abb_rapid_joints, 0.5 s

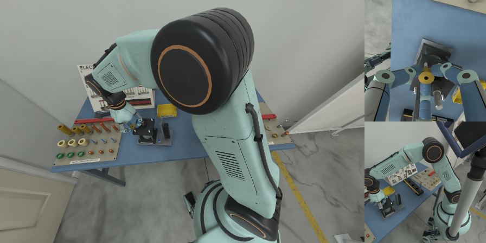R joints -32 22 93 -5 59 71, 427 270 1036, 0 0 -100, 81 -59 0, 19, tips 0 -15 146, 15 9 146, -17 10 147. Torso joints 280. Base. Head -24 54. Camera 39 180 1520, 53 -24 -81, -41 -91 0
MoveAbsJ [-32.3,22.1,93.2,-4.7,58.6,70.8], vmax, fine, tool0;
g_MoveTo 19.0;
Set_thumb [0.0,-15.1,146.5];
Set_index [15.2,9.5,145.6];
Set_middle [-16.6,10.2,146.6];
Set_torso [280.0];
Set_base [0.0,0.0,0.0];
Set_head [-24.0,54.3];

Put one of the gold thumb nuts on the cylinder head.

MoveAbsJ [-33.1,23.2,92.8,-6.2,58.9,72.4], vmax, fine, tool0;
g_MoveTo 3.6;
Set_thumb [-1.0,-6.9,143.0];
Set_index [-0.2,4.5,138.3];
Set_middle [1.4,1.4,136.6];
